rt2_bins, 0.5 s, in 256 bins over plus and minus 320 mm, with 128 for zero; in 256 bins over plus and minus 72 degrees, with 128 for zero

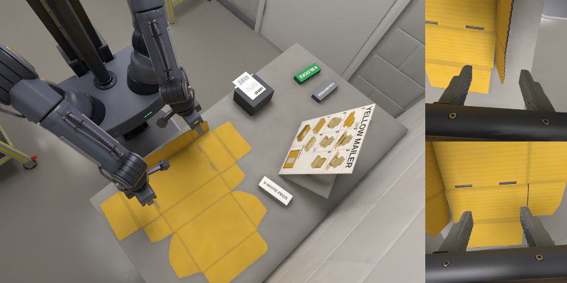R 458 -105 118, 0 -8 -100, 100 0 0, 60. L 349 168 116, 9 17 -98, -100 2 -8, 60. Base. Camera 730 -33 964, -31 23 -92, 59 80 0

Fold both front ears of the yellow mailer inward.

0 87 112 125 113 128 127 117 127 137 112 135 134 129 116 128 128 128
